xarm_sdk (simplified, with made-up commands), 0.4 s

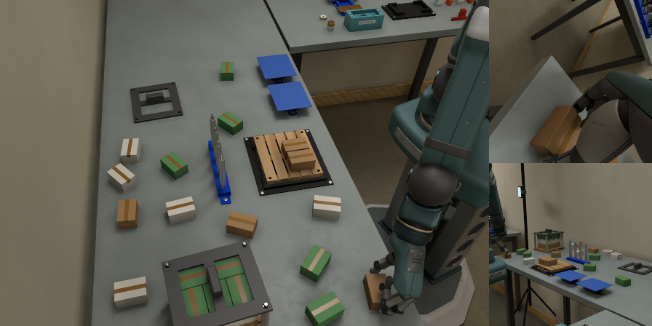R 435 256 24, 24 -28 -93, 42 89 -16, 39, tips 15 8 125, 15 81 126, 6 44 74. Base. Camera 826 483 769, -30 -62 -72, -90 44 -1
arm.set_servo_cartesian([435.2, 256.1, 24.0, -170.4, 19.3, 158.0])
arm.set_gripper_position(349)
arm.move_thumb(14.6, 7.6, 124.5)
arm.move_index(14.7, 80.5, 125.5)
arm.move_middle(6.2, 43.5, 74.3)
base.move(0.0, 0.0, 0.0)

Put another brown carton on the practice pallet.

arm.set_servo_cartesian([434.9, 255.7, 31.5, -170.4, 19.4, 158.0])
arm.set_gripper_position(193)
arm.move_thumb(15.7, 20.6, 123.5)
arm.move_index(16.0, 69.9, 124.5)
arm.move_middle(6.2, 43.6, 69.7)
base.move(0.1, 0.0, 0.0)
